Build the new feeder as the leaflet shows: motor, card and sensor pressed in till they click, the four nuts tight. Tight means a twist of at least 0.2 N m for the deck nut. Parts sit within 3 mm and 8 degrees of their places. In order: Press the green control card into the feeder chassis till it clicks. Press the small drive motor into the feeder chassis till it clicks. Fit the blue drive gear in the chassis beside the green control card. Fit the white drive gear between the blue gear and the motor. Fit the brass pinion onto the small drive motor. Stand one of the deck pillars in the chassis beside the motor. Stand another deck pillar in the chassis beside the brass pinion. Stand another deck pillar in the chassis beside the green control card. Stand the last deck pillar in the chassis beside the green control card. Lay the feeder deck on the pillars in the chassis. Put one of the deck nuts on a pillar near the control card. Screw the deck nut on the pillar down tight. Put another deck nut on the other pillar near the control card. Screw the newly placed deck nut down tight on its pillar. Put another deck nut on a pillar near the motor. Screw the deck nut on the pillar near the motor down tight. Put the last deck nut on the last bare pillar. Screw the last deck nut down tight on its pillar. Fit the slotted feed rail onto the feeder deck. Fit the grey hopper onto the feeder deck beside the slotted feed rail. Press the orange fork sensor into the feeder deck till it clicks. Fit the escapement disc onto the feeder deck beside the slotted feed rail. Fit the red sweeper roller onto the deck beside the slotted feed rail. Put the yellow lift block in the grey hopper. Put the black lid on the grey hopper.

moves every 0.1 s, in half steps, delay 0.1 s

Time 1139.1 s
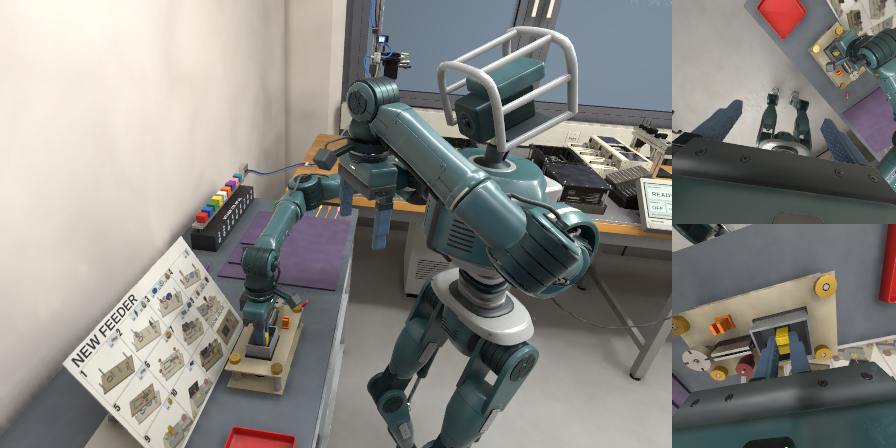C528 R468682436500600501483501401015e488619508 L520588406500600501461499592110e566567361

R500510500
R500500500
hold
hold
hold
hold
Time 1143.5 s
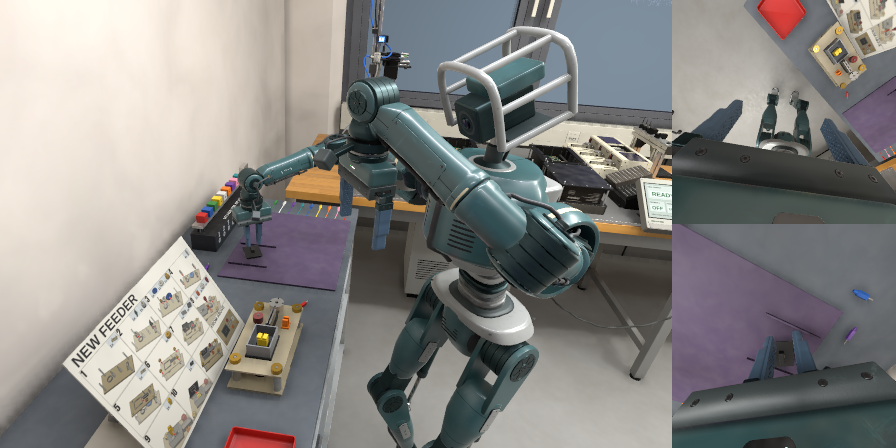C528 R446681541501600500413501451024e510611575 L520588406500600501461499592110e566567361

R480522577500518500500
R486524564502516502500
R489528547502512502500
R494530530500506500500
R496528513500502500500
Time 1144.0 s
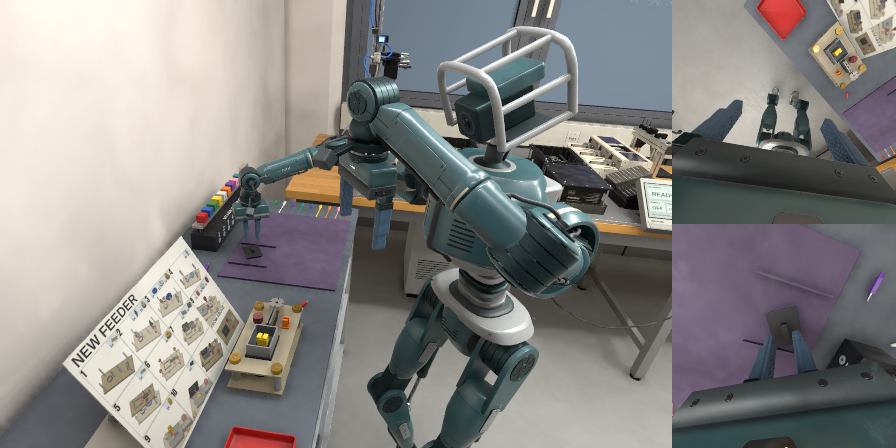C528 R442688558501600500407501464024e511612576 L520588406500600501461499592110e566567361

R499522504
R500514500e495498497
R500506500
R500502500
hold
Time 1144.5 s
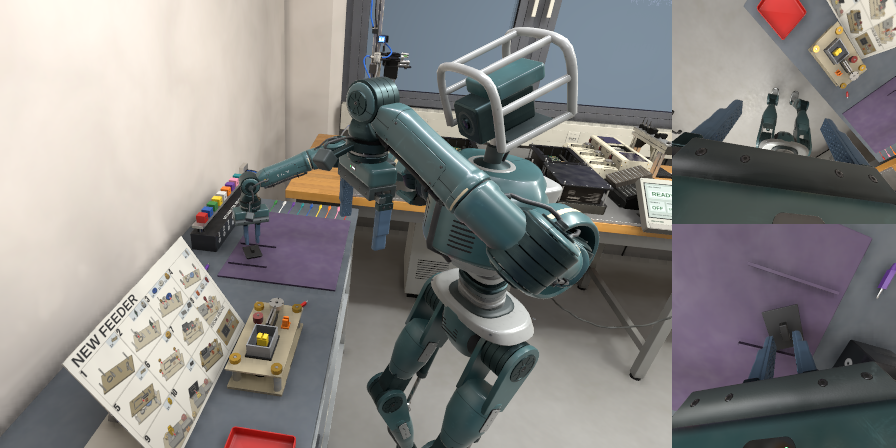C528 R441692559501600500407501464024e510613575 L520589406500600501461499592110e566567361

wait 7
R500502500
R498508500
R498514500
R498518500
R500520500
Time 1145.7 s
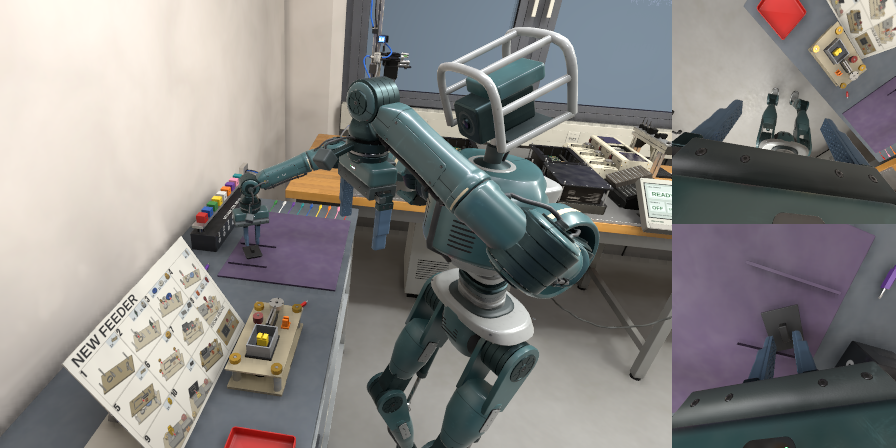C528 R441694559501600501407501464024e510614575 L520588406500600501461499592110e566567361

R500522500
R500520500
R500514500
R500510500
R500508500
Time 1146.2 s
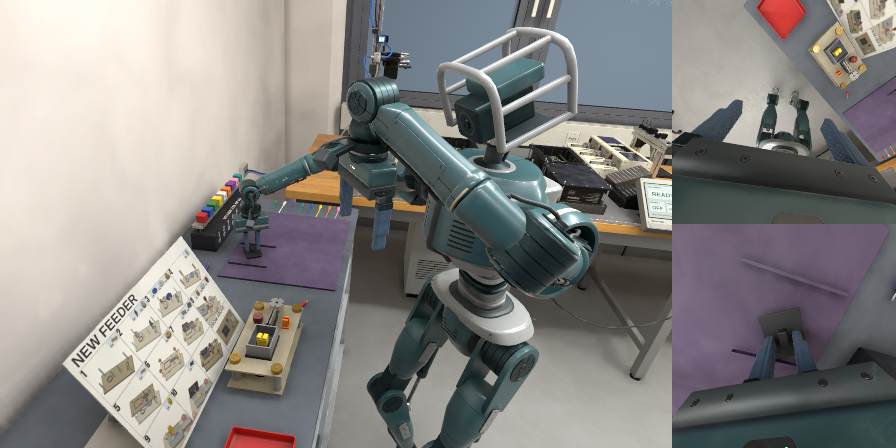C528 R441699559501600501407501464024e509615573 L520588406500600501461499592110e566567361

R500506500
hold
hold
R500500500500500500476
hold
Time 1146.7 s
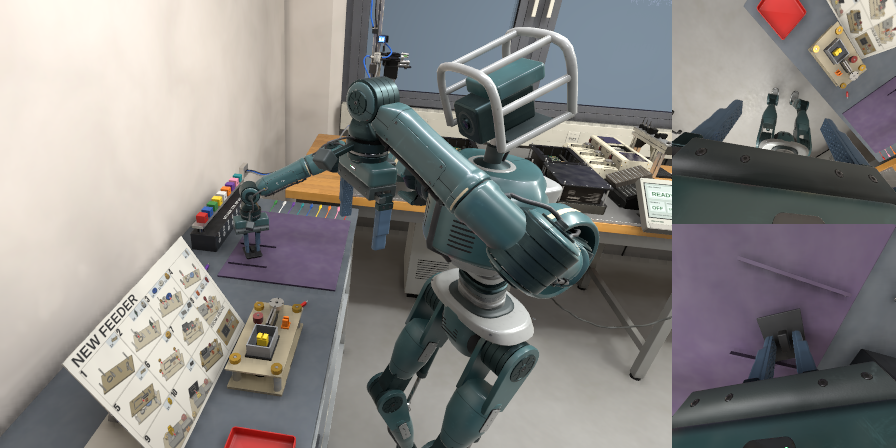C528 R441700559501600501407501464024e509616573 L520588406500600501461499592110e566567361

hold
hold
hold
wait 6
R500490500
R500476500
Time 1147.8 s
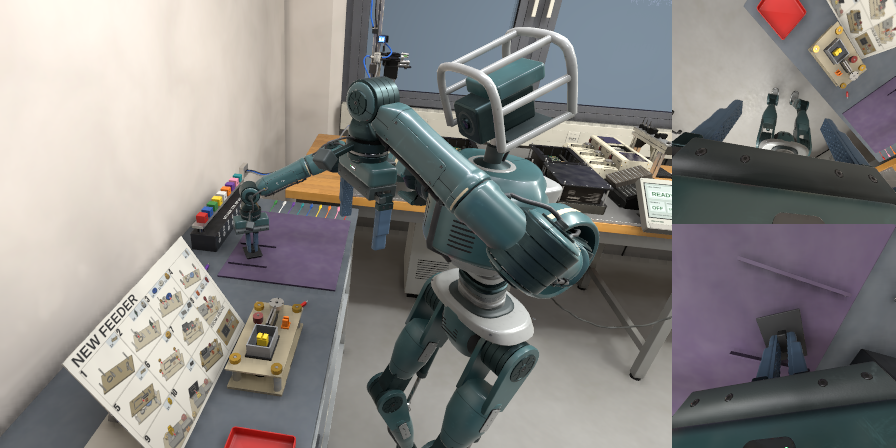C528 R441700559501600501407501464011e509616573 L520588406500600501461499592110e566567361

R500454498
R502440489
R509442462500504500500
R517452431500510500500
R522464414500512500500
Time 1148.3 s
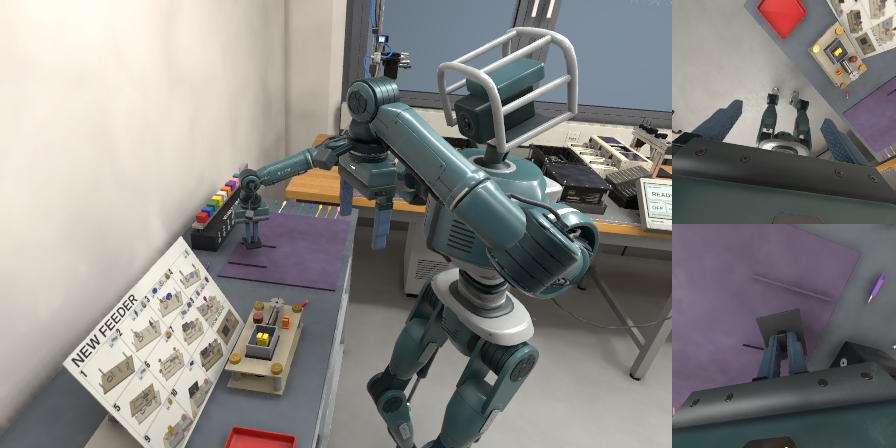C528 R442687553501600501406501466011e511612576 L520588406500600501461499592110e566567361

R521470410500514500500
R521474408500514498500
R521474408500512498500
R521476408500512500500
R522476406498512500500e477496476
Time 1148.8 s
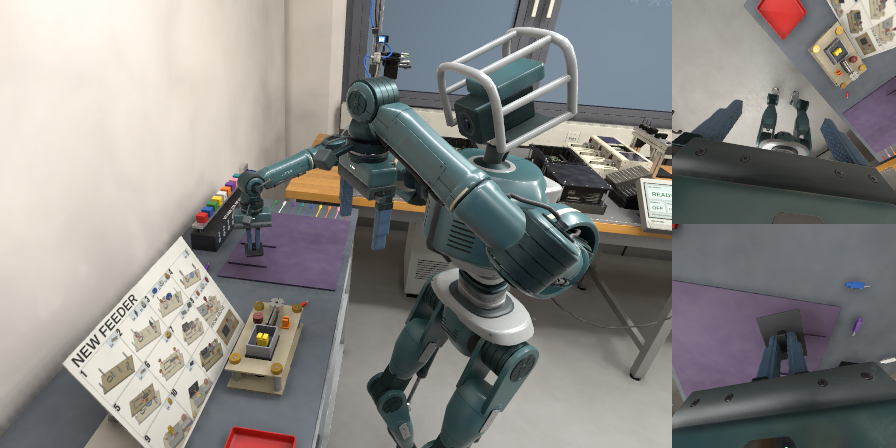C528 R448679529501600501402501478011e508611573 L520588406500600501461499592110e566567361

R523476408498512500500
R521478408500512500500
R520480406500512498500
R520482406500512498500
R520484406500512500500
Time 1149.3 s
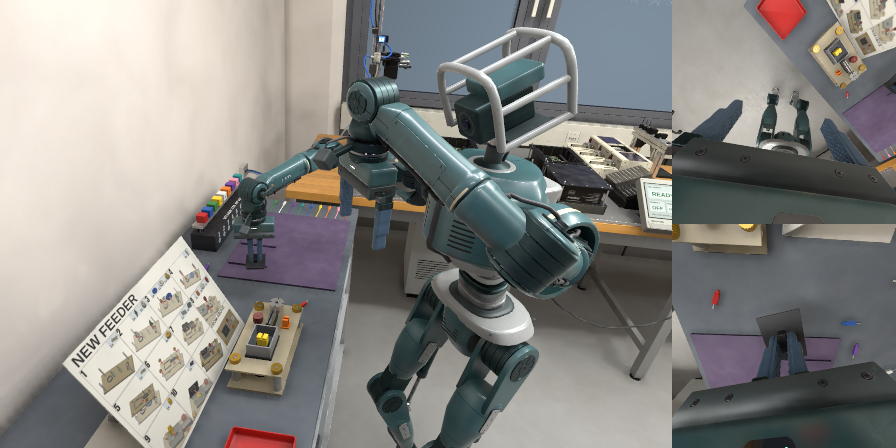C528 R453674506501600500401501488011e501611564 L520588406500600501461499592110e566567361

R520484406500512500500
R522484404498512500500
R520488404498512500500
R520490404500510500500
R520492404500510500500
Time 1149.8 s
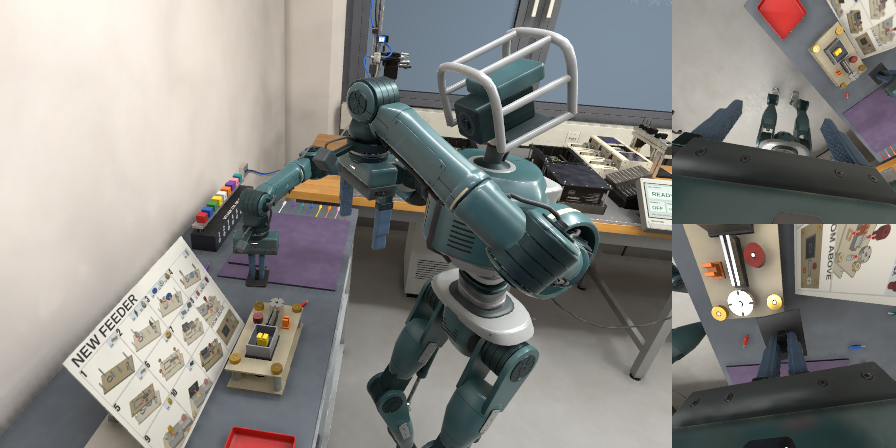C528 R459669478501600500400501501011e492613549 L520588406500600501461499592110e566567361

R520492404500510500500
R518494405498510500500
R518496405498510500500
R518498407500510500500
R518498413500508500500
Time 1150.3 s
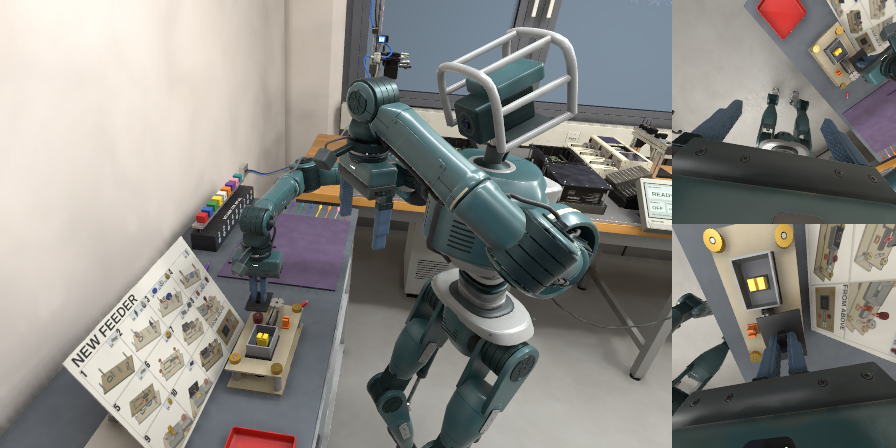C528 R464668452502600500401502510011e487614527 L520588406500600501461499592110e566567361

R515500422500508500500
R511510441498506502500
R508522458498504502500
R504526479
R502524491
